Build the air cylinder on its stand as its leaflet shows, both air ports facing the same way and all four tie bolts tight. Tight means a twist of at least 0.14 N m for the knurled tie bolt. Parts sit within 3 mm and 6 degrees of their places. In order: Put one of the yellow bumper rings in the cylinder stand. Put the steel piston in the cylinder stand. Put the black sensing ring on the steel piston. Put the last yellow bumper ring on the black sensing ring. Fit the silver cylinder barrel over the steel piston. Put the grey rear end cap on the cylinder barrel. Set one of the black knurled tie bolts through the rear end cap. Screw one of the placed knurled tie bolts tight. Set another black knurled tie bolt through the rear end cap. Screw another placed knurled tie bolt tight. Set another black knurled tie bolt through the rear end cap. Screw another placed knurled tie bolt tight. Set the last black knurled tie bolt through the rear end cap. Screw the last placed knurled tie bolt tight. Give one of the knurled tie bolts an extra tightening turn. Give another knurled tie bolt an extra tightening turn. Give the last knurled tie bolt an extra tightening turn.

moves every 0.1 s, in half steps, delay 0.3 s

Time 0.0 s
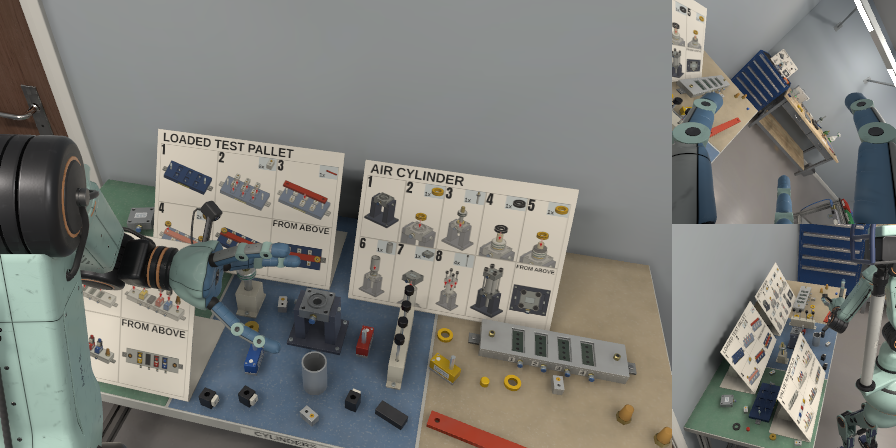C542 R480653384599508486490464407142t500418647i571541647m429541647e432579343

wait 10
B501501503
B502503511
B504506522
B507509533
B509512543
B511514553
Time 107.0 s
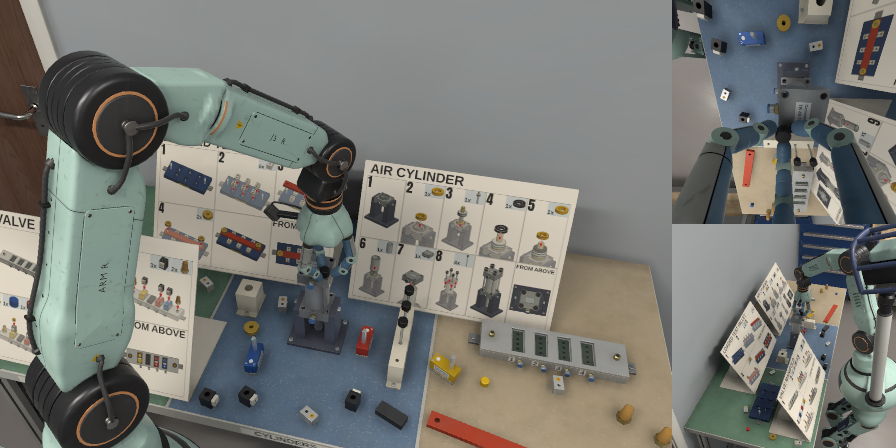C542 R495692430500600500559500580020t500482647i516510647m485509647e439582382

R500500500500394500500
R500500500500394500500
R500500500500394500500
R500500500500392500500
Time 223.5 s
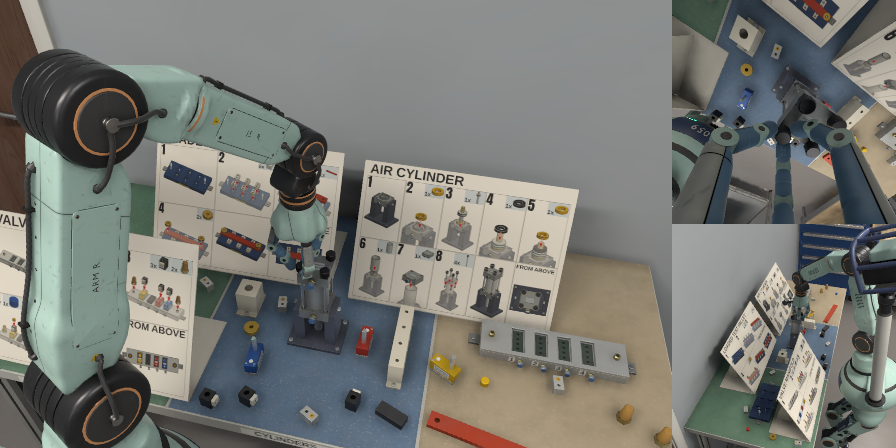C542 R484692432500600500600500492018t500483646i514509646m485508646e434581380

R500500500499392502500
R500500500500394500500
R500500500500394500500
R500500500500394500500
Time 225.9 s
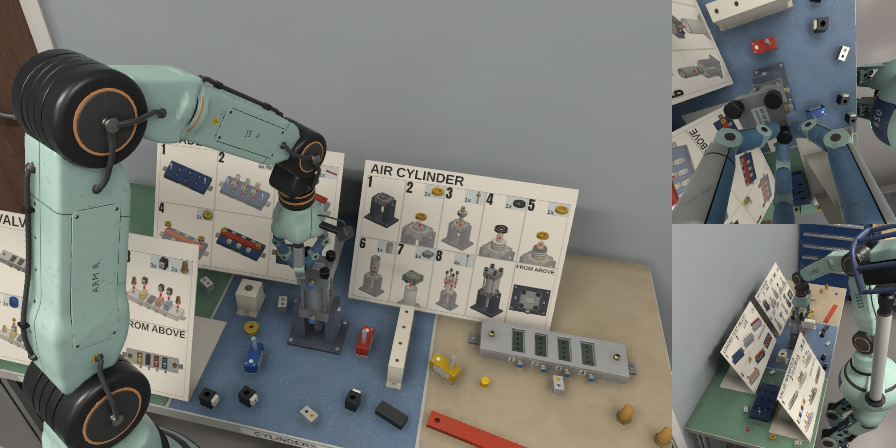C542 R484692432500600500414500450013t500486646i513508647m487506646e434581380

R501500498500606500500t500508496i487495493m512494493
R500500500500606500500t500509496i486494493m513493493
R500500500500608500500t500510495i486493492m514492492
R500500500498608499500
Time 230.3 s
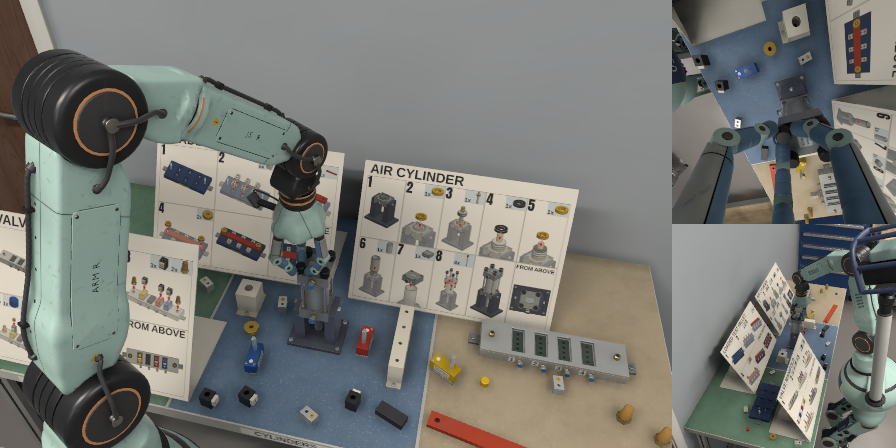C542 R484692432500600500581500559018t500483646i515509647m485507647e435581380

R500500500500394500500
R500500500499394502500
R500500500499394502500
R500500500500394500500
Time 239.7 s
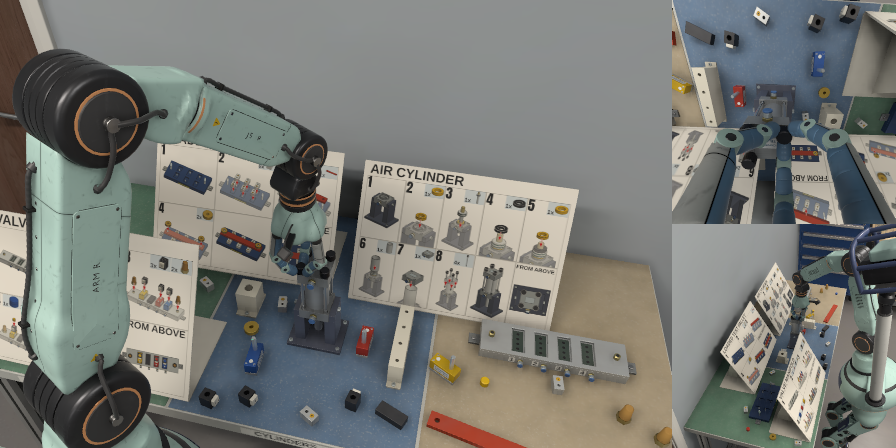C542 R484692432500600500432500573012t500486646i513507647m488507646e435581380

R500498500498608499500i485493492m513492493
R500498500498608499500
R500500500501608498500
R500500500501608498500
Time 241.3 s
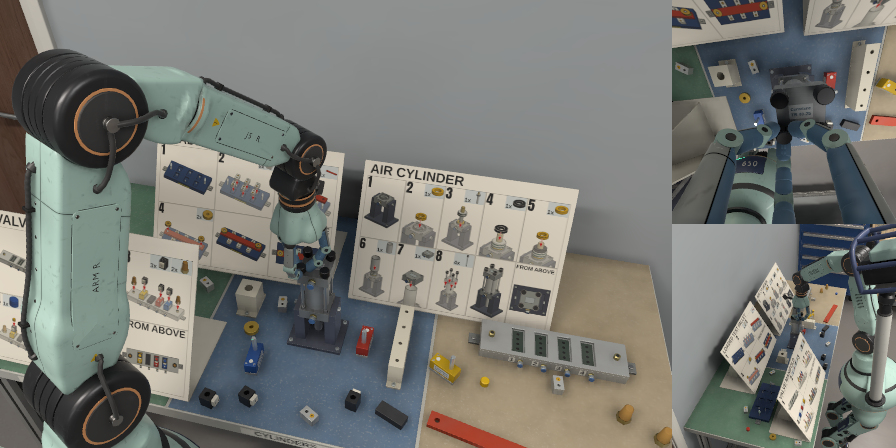C542 R484692432500600500556500417012t500486646i513507647m487507647e435581380

R500498500500600500500t500508496i489495494m510493494
R500498500500558500500t500503499i496498498m503498498
R500500500500508500500t500499500i501500500m499501500
R500498500500456500500t500497500i503501500m497502500
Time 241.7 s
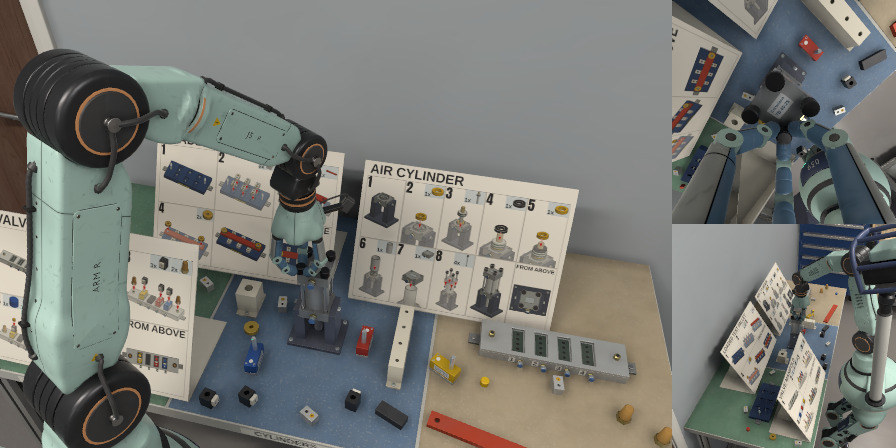C542 R484692432500600500478500402012t500486646i512507647m487507647e435581380

R500500500500416500500t500497500i503501500
R500500500500400500500
R500500500500396500500i501501500
R500500500500396500500
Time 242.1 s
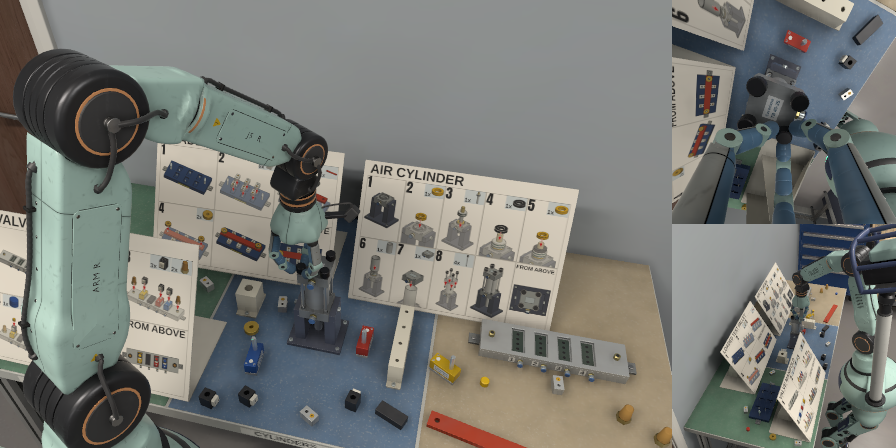C542 R484692432500600500468500405016t500484647i514508647m485508647e435581380

R500500500502396501500
R500500500502396501500
R501500498500398500500
R500500500500396500500
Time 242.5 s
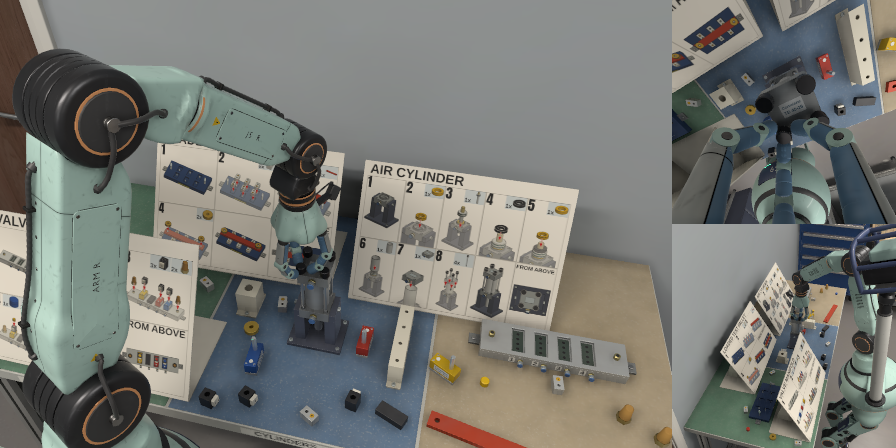C542 R484692432500600500543500410020t500482647i516509647m484509647e435581380

R500500500499396502500
R500500500499398502500
R500500500500398500500
R500500500502396501500
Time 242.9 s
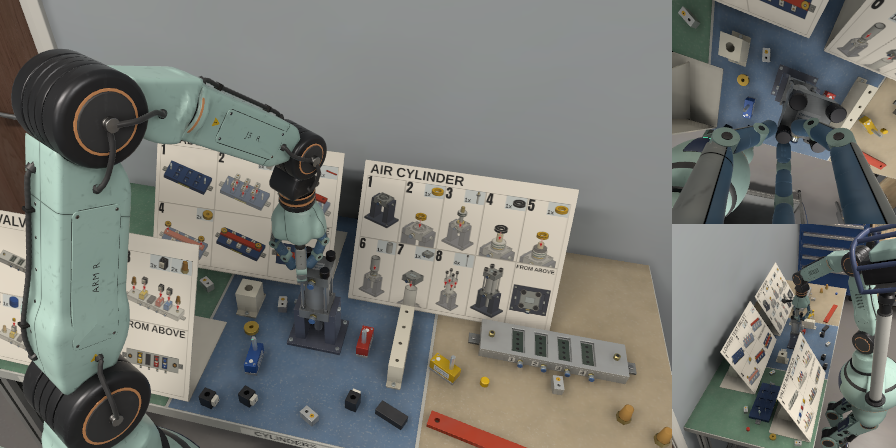C542 R484692432500600500595500467020t500482647i516509647m484509647e435581380

R500500500501396503500
R500500500500396500500
R500500500500396500500
R500500500500398500500
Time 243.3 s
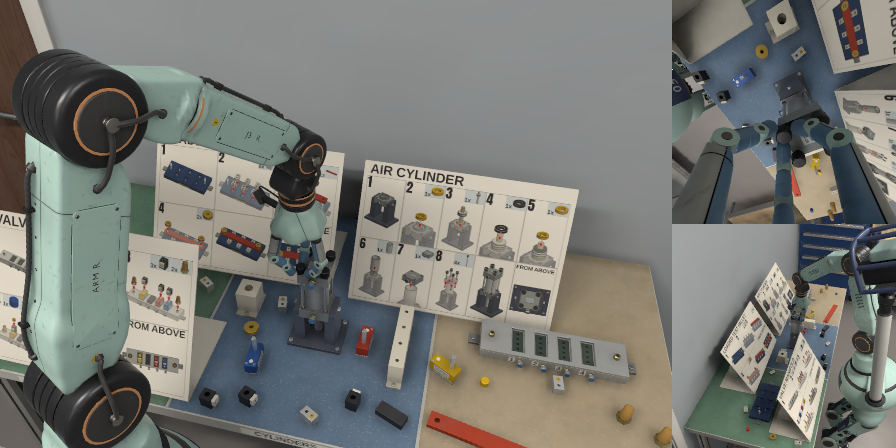C542 R484692432500600500590500544020t500482647i516509647m484509647e435581380

R502500501500396500500
R500500500500396500500
R500500500499396502500
R500500500499398502500
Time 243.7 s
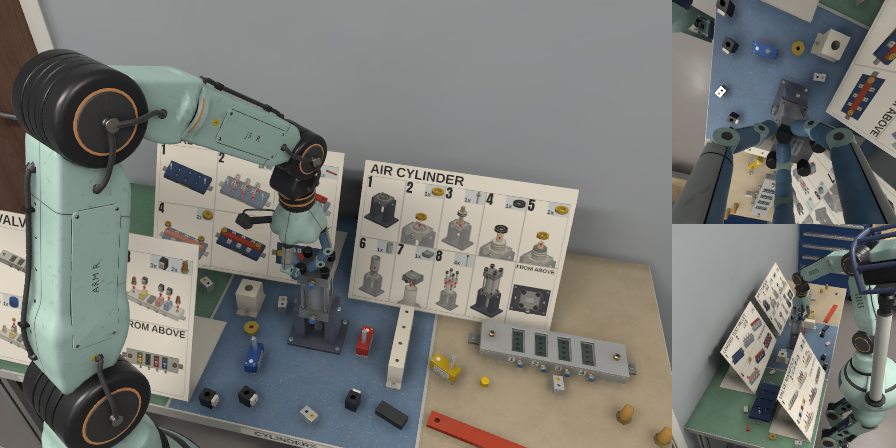C542 R484692432500600500532500595020t500482647i516509647m484509647e435581380

R500500500500398500500
R500500500500398500500
R500500500502396501500
R500500500502396501500
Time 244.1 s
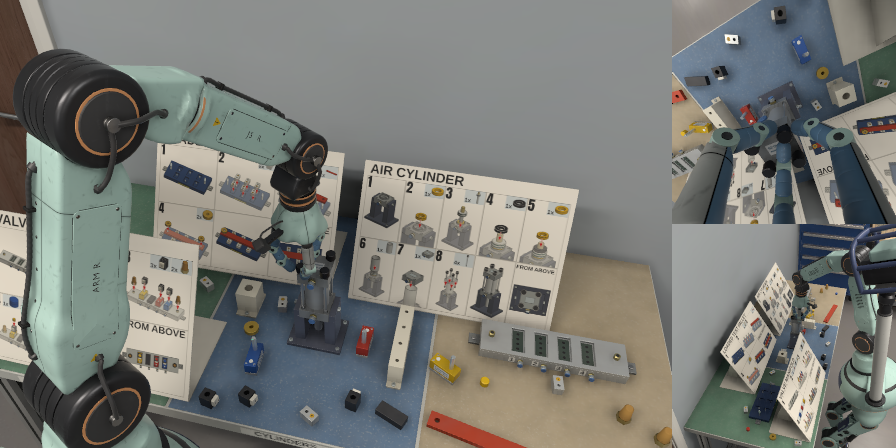C542 R484692432500600500456500590020t500482647i516509647m484509647e435581380

R500500500500398500500
R500500500500398500500
R500500500500404500500t500505500i495497500m505498500
R500500500500436500500
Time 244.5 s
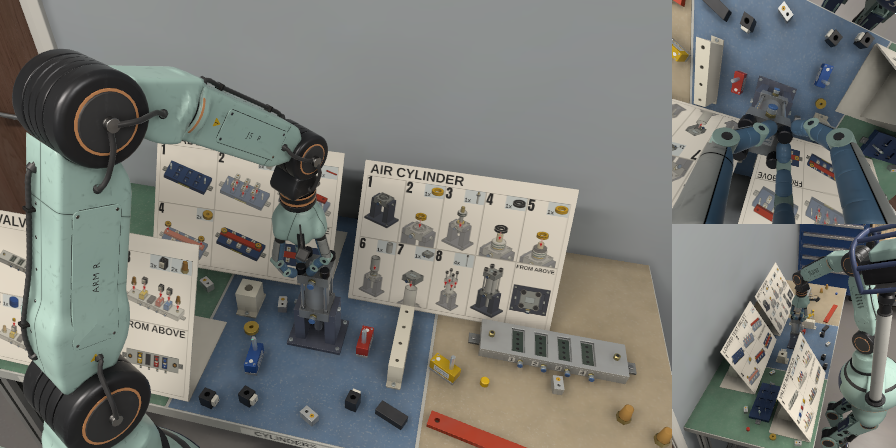C542 R484692432500600500405500532020t500482647i516509647m484509647e435581380

R500500500500474500500t500505500i495497500m505497500
Rt500502499i496498498m504498498
Rt500506497i491495495m509495495
R500500500500500500500t500510494i487492491m514493491
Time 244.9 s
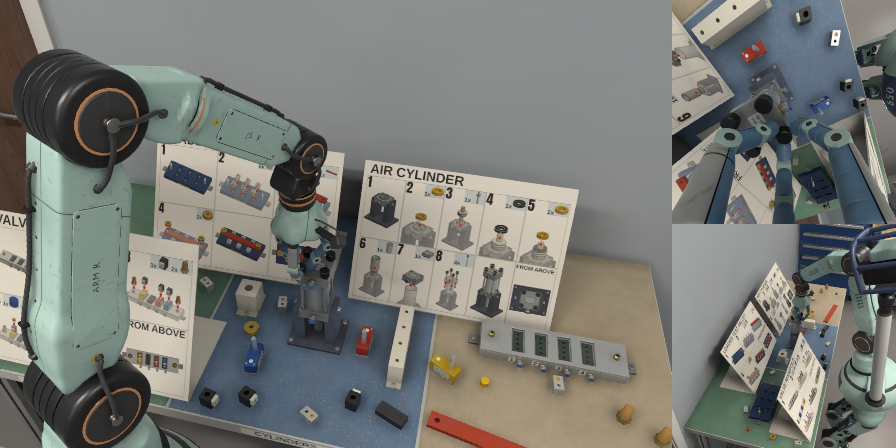C542 R484692432500600500405500467015t500485647i514508647m486508647e435581380

R500500500t500511494i486491491m515492491
R500500500500508500500
R500498500500544500500i487492492m515493492
R500498500500582500500
R500498500500600500500i486493492m514493492
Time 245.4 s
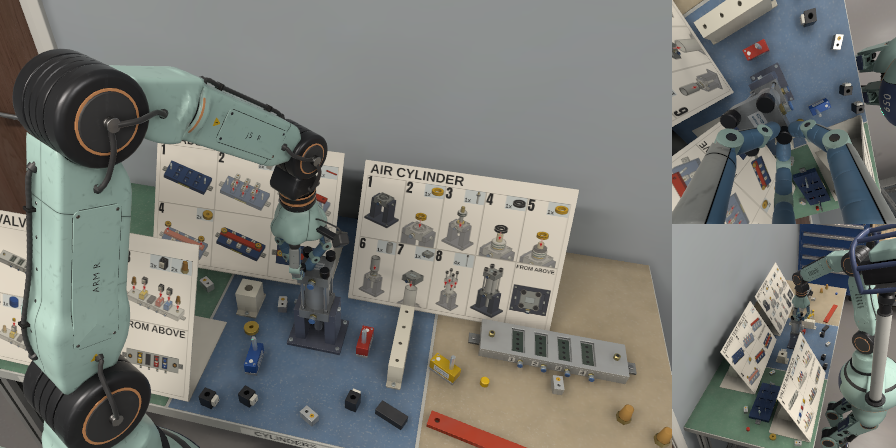C542 R484692432500600500407500464012t500486646i512507647m487507647e435581380

R500498500500604500500
R500498500498604499500
R500498500498604499500
R500500500500604500500
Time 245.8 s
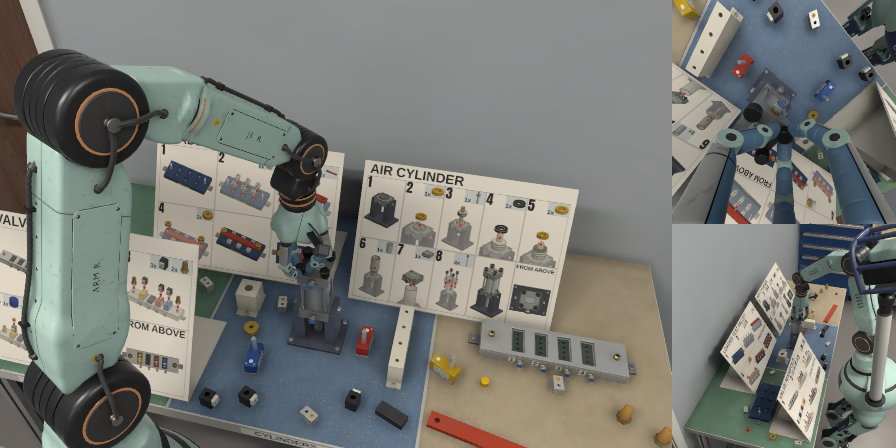C542 R484692432500600500401500515012t500486646i513506647m488508647e435581380

R500500500501602498500
R500498500498604499500
R499498502500604500500i485494492m513491492
R500500500500604500500
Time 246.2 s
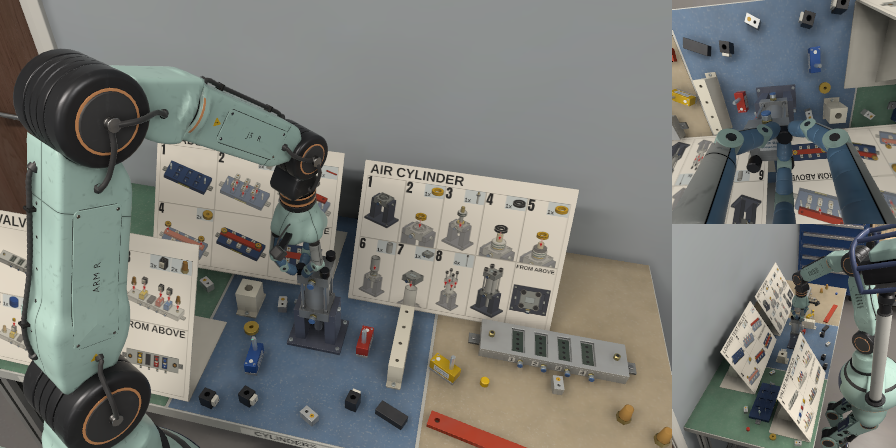C542 R484692432500600500442500581012t500486646i513506647m488508646e435581380

R500498500500604500500
R502498501498604499500
R502498501498604499500
R500498500501604498500
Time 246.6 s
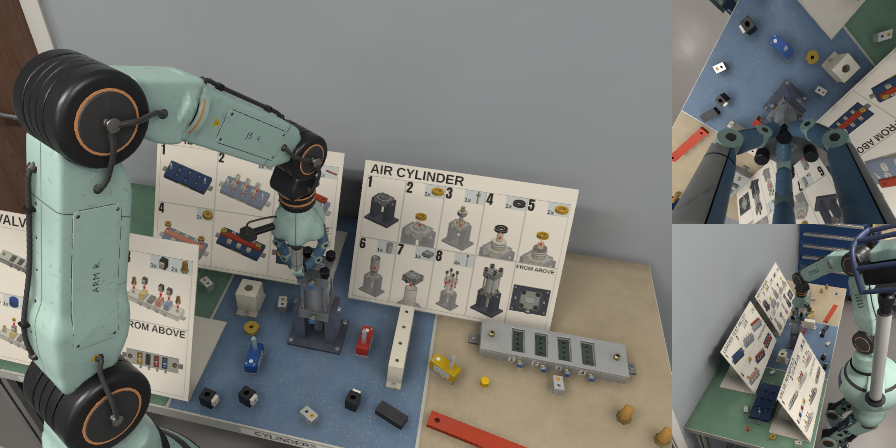C542 R484692432500600500516500599012t500486646i513507647m488507646e435581380

R502498501501604498500
R502498501500604500500
R502498501500602500500
R502498501498602499500
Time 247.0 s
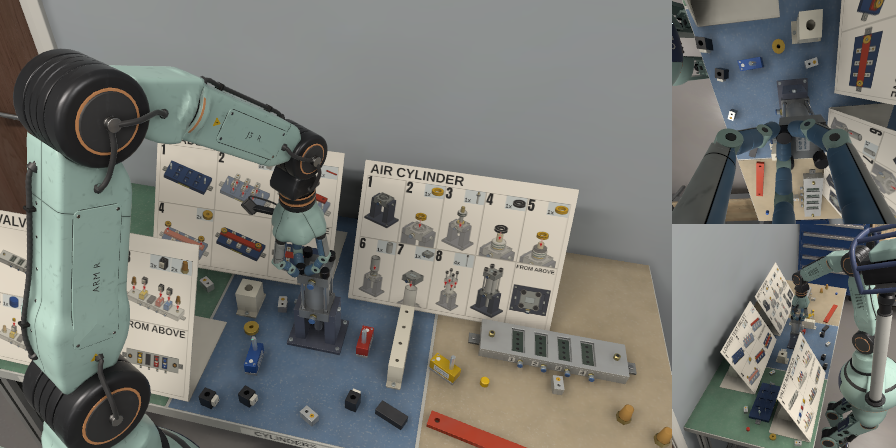C542 R484692432500600500582500558012t500486646i513506647m487507646e435581380

R500498500498604499500
R500498500501604498500
R501498498501604498500
R501498498500604500500
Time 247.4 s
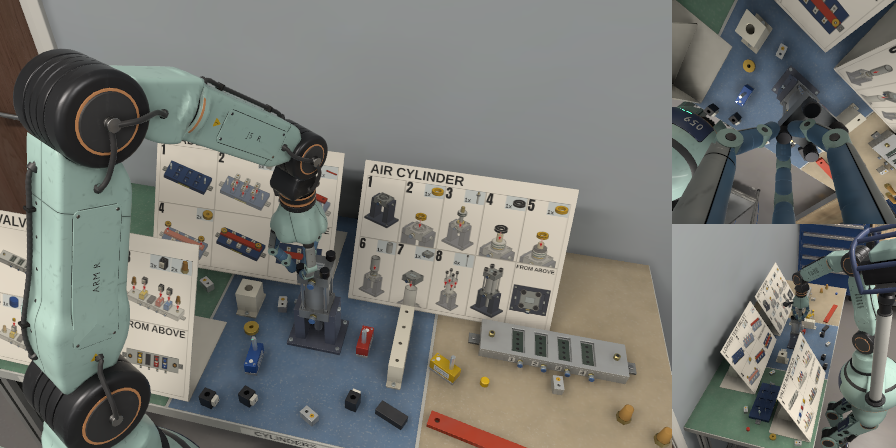C542 R484692432500600500599500483012t500486646i513506646m487507646e435581380

R500498500498602499500
R500498500498602499500
R501498498500604500500
R501498498500604500500
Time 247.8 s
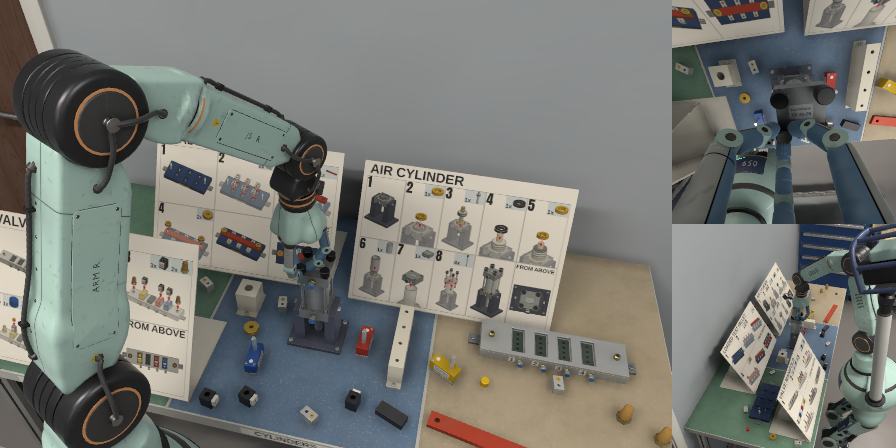C542 R484693432500600500557500418012t500486646i513506646m487507646e435581380

R500498500498596499500
R500498500498560499500
R501498498500522500500
Ri484496492m512491493
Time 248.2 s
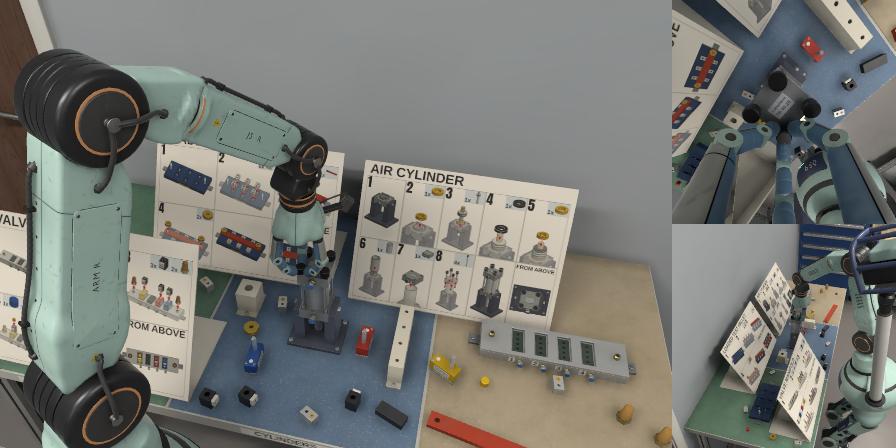C542 R484693432500600500483500402012t500486646i513506646m487507646e435581380

hold
Rt500508496i488497494m509493494
Rt500503499i496499498m503498498
R500496500t500499500i501500500m499501500
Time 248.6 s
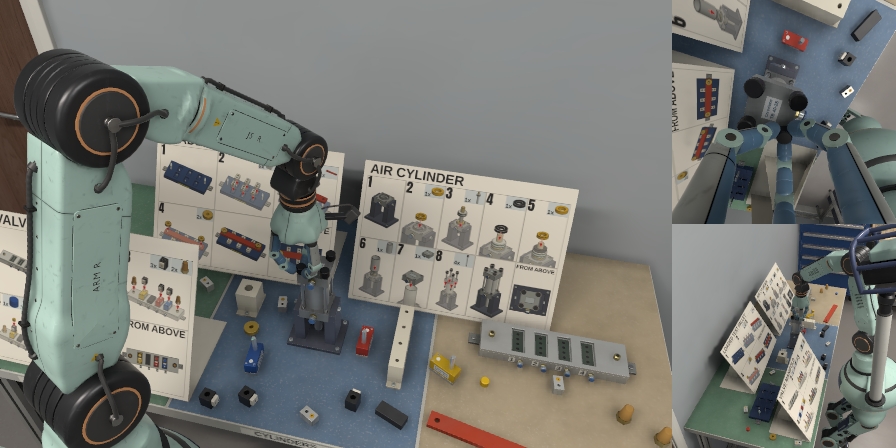C542 R484693432500600500457500410012t500486646i513506646m488508646e435581380

R500480500500498500500t500497500i503501500m498502500
R503468499500494500500t500496500i503501500m497502500
R510474495500484500500
R519486495500476500500i502502500
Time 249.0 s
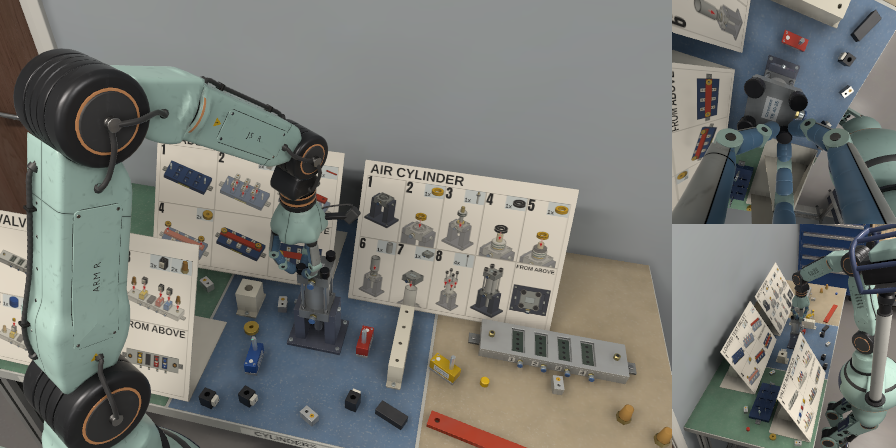C542 R484692432500600500457500410015t500485647i514507647m486508647e435581380

R526494495500472500500i501502500m499500500
R528498494500468500500i500502500
R528500494500466500500
R526500493500470500500
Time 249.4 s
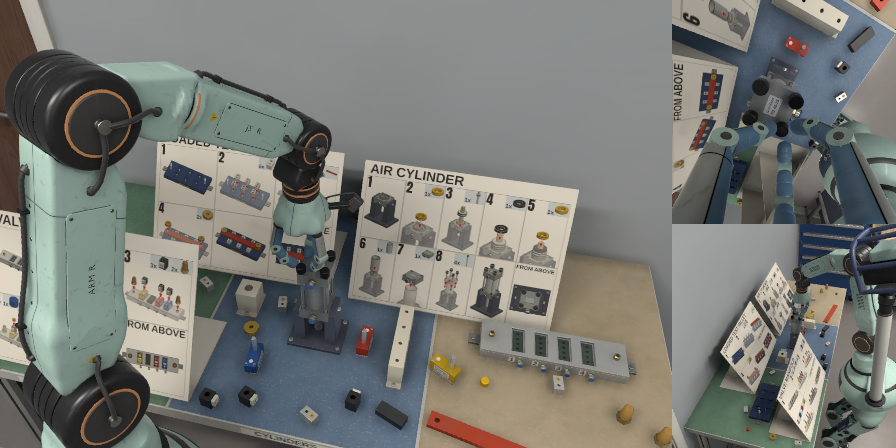C542 R486687432500600500467500406021t500482647i517508647m484510647e434580378

R522504493500474500500
R519504496500470500500
R511502498500442500500
R503500499500410500500
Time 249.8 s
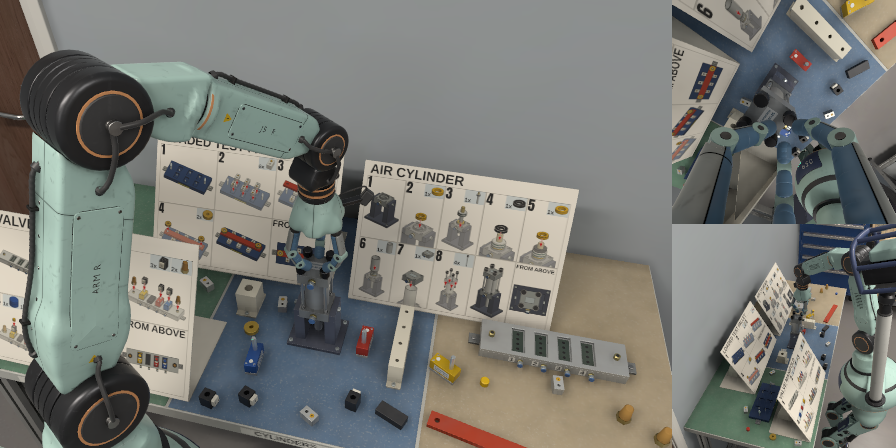C542 R492687430500600500490500400022t500481647i517509647m483510647e437581380

R498500499500396500500
R500500500502394501500
R500500500502392501500
R500500500502390501500
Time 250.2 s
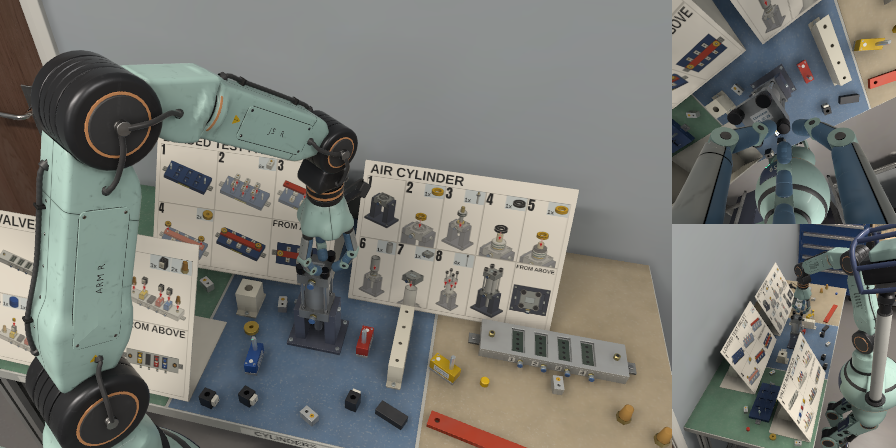C542 R495687429500600500543500410022t500481647i517510647m483510647e438581380

R500500500500392500500
R500500500500392500500
R500500500500392500500
R500500500500392500500
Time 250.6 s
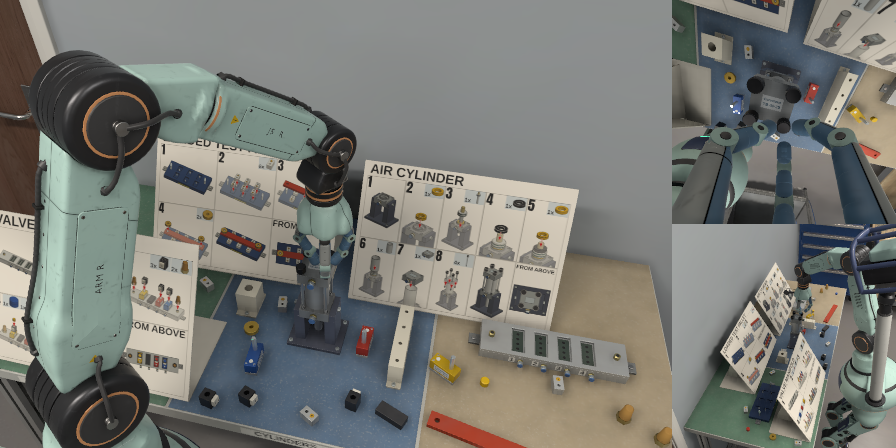C542 R495687429500600500592500461022t500481647i517510647m483510647e438581380

R500500500499392502500
R500500500499392502500
R500500500502392501500
R500500500502400501500
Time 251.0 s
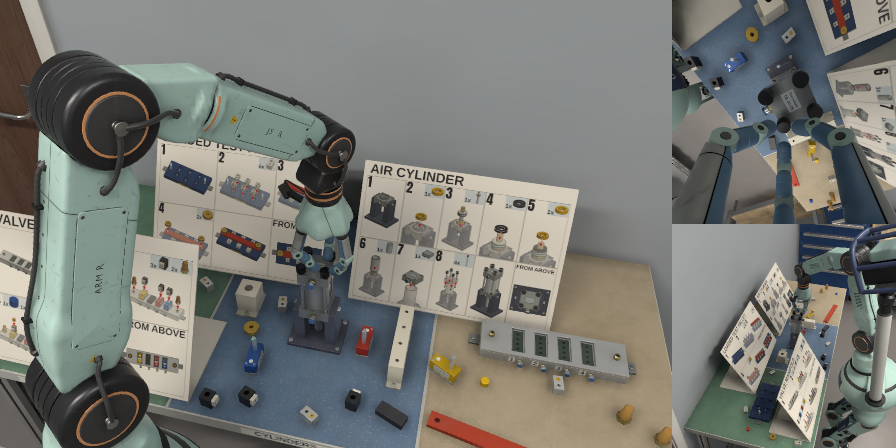C542 R495687429500600500586500551022t500481647i517510647m483510647e438581380

R500500500500438500500
hold
hold
R500500500500500500500
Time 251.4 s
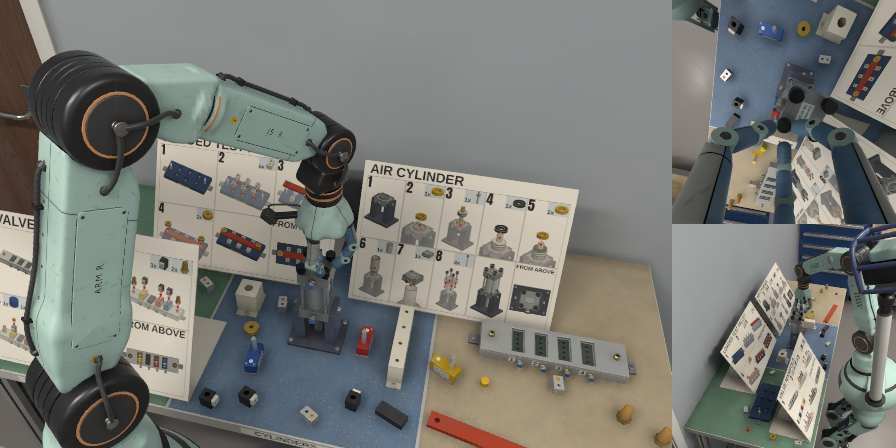C542 R495687429500600500534500594022t500481647i517510647m483510647e438581380

hold
R500502500
R500512500
R500520500
R499522502
R499518502
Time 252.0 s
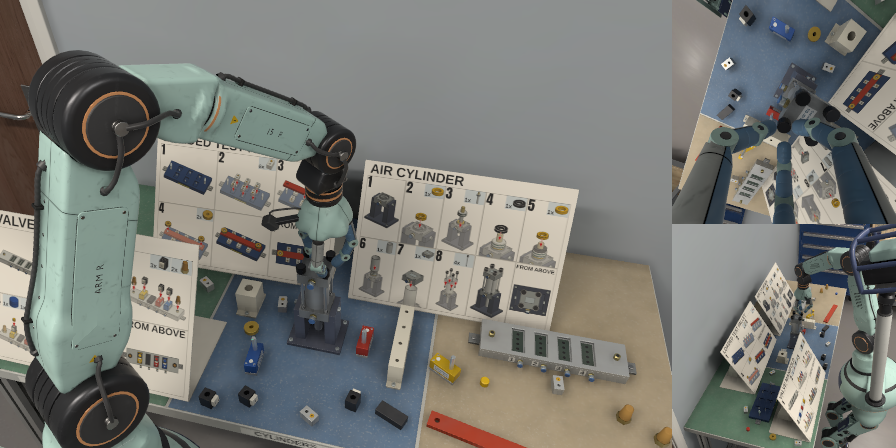C542 R495688429500600500525500597022t500481647i517510647m483510647e438581380

R498510499
hold
R500500500
Rt500505500i495497500m504497500
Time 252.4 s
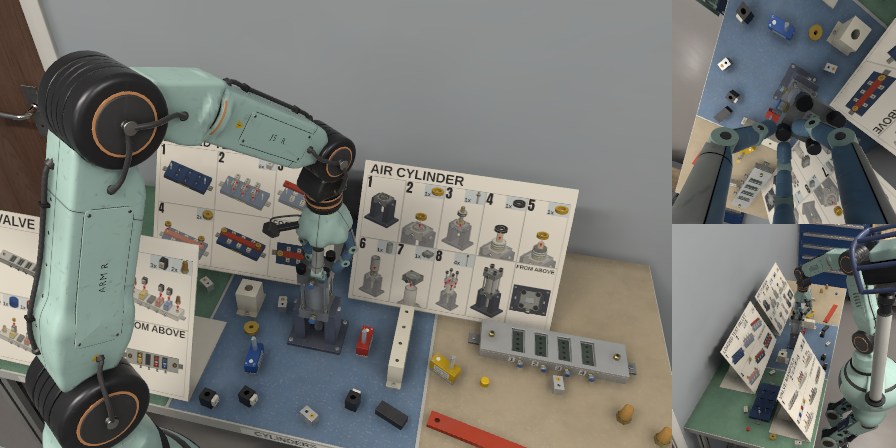C542 R495692430500600500525500597022t500481647i517510647m483510647e439582382

hold
Rt500505500m505497500
Rt500500499i495497500m505497500
Rt500506497i493496496m507496496
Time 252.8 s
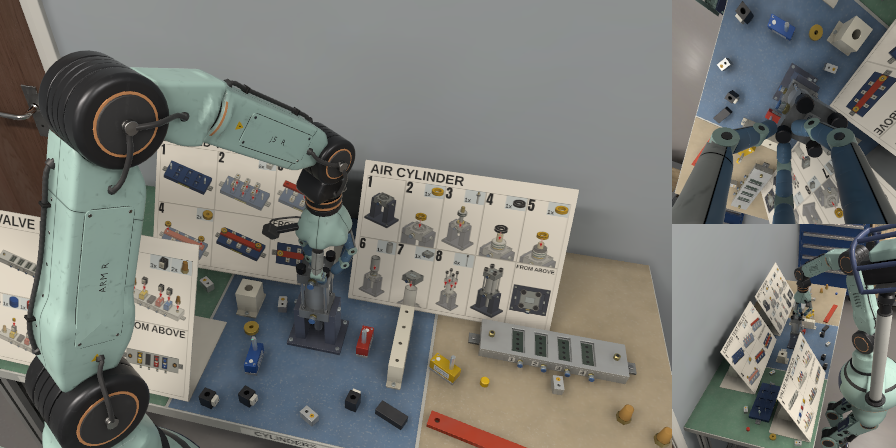C542 R495692430500600500525500597018t500483647i515509647m485509647e439582382

Rt500515492i482490488m517490488
Rt500523487i473485479m526485480
Rt500524486i472484478m527484479
R500498500500504500500
R502498501500532500500
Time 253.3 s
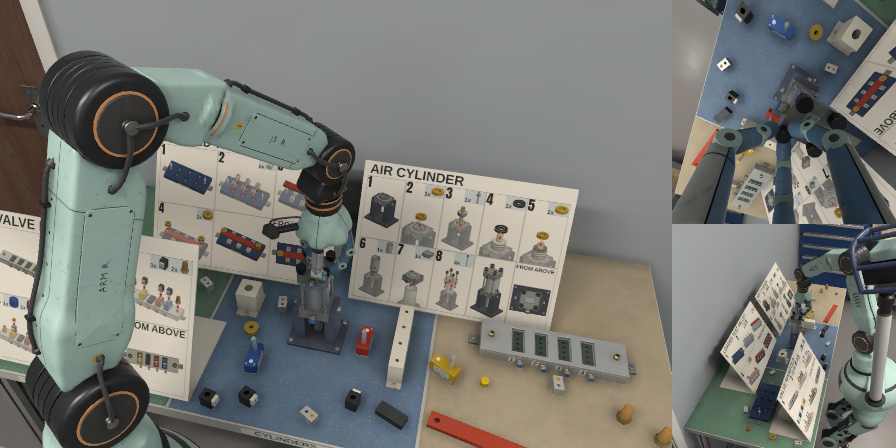C542 R495692430500600500525500597012t500485646i512507646m488507646e439582382

R502498501500564500500i473484479
R500498500500576500500
R500498500500576500500
R500498500500562500500
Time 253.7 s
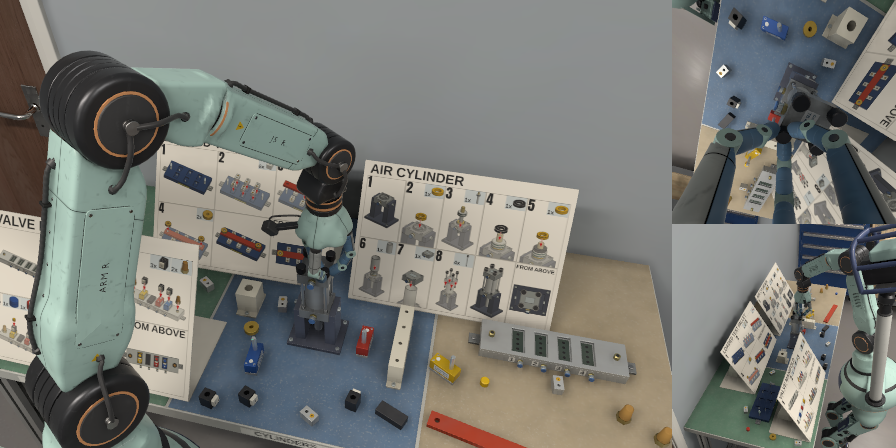C542 R495692430500600500541500591011t500486646i512506646m488507646e440582382

R500498500500544500500
R500498500500538500500
R500498500500536500500
R500498500498536499500
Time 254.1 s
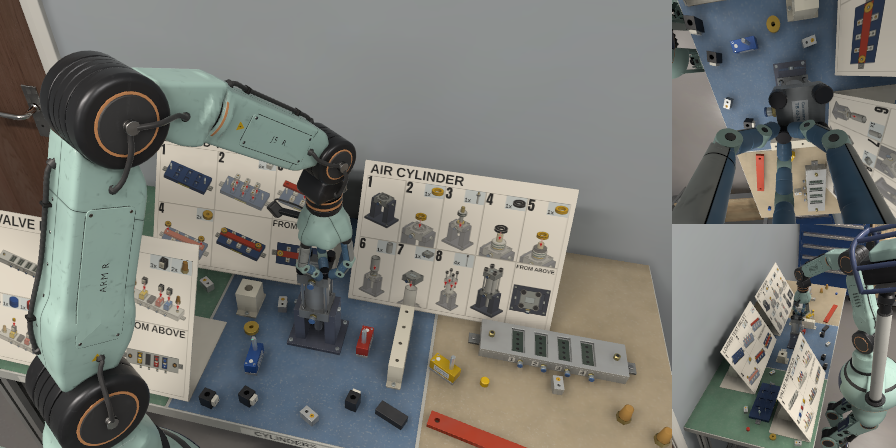C542 R495693430500600500580500560011t500486646i512506646m488507646e440582382

R500498500498536499500
R500498500500536500500
R500498500500536500500
R500498500501536498500
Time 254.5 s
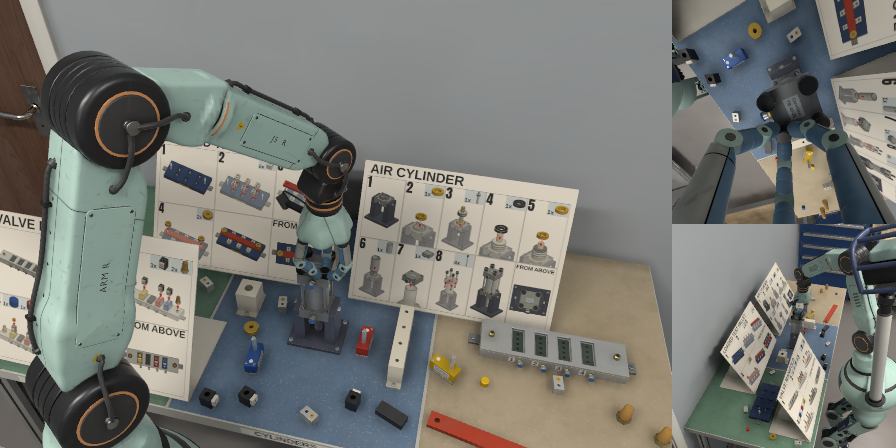C542 R495693430500600500594500535011t500486646i512506646m488507646e440582382

R499498502501538498500i472486479m525482480
R499498502500538500500
R499498502500534500500
R500498500500526500500
